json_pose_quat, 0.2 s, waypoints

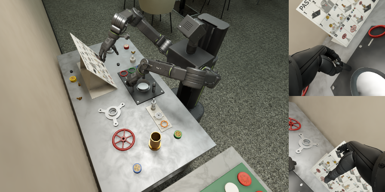R 523 -222 284, 0 0 -100, 100 0 0, 81, tips 13 -10 103, 18 89 104, 3 89 105, -11 90 102, -24 88 86. L 456 -113 87, 0 0 -100, -86 50 0, 15, tips 13 -27 104, 20 -55 105, 5 -54 104, -9 -36 47, -18 -36 42. Base. Camera 843 498 916, -37 -47 -80, -78 62 0
{"right": {"position": [0.523, -0.222, 0.284], "rotation": [0.001, -0.707, -0.707, 0.000], "gripper": 0.081, "thumb": [0.013, -0.010, 0.103], "index": [0.018, 0.089, 0.104], "middle": [0.003, 0.089, 0.105], "ring": [-0.011, 0.090, 0.102], "little": [-0.024, 0.088, 0.086]}, "left": {"position": [0.456, -0.113, 0.087], "rotation": [0.001, 0.499, -0.867, 0.000], "gripper": 0.015, "thumb": [0.013, -0.027, 0.104], "index": [0.020, -0.055, 0.105], "middle": [0.005, -0.054, 0.104], "ring": [-0.009, -0.036, 0.047], "little": [-0.018, -0.036, 0.042]}, "base": [0.000, 0.000, 0.000]}

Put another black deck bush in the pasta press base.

{"right": {"position": [0.523, -0.222, 0.285], "rotation": [0.001, -0.707, -0.707, 0.001]}, "left": {"position": [0.456, -0.114, 0.086], "rotation": [0.001, 0.499, -0.866, 0.000], "gripper": 0.000, "thumb": [0.014, -0.037, 0.101], "index": [0.018, -0.046, 0.102], "middle": [0.005, -0.049, 0.102]}}
